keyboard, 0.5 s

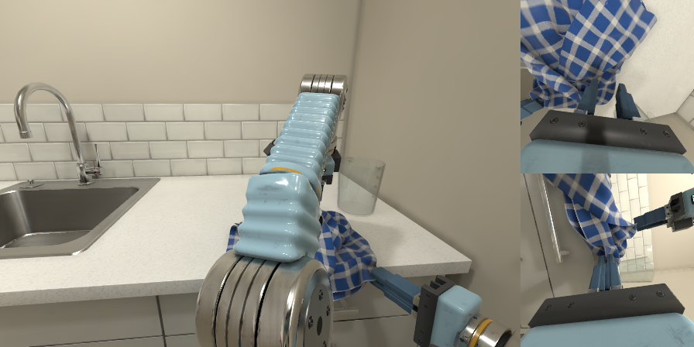R 212 291 324, -45 7 89, -3 -100 6, 3. L 114 198 465, 4 95 31, 0 -31 95, 34. Camera 1204, 0 29 96, 100 0 0

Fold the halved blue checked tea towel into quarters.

R> x2 L> a47 f4 w39 e14 j12
